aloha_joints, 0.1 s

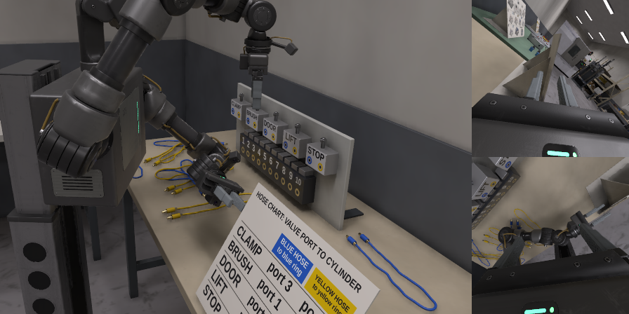R joints 151 -9 -124 83 -50 65 -172, 456 33 399, 0 0 -100, 0 -100 0, 110. L joints 47 12 -83 122 13 -39 71, 410 -176 197, 42 -91 0, -79 -37 50, 30. Torso joints 674. Base. Camera 404 -1105 687, 0 93 -37, 100 1 3
[0.821, 0.201, -1.451, 2.137, 0.219, -0.679, 1.238, 0.27, 2.640, -0.161, -2.158, 1.448, -0.866, 1.134, -3.004, 1.00, 0.674, 0.000, 0.000, 0.000]

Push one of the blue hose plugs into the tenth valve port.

[0.821, 0.201, -1.450, 2.137, 0.220, -0.678, 1.237, 0.27, 2.641, -0.163, -2.158, 1.446, -0.866, 1.136, -3.004, 1.00, 0.674, 0.000, 0.000, 0.000]
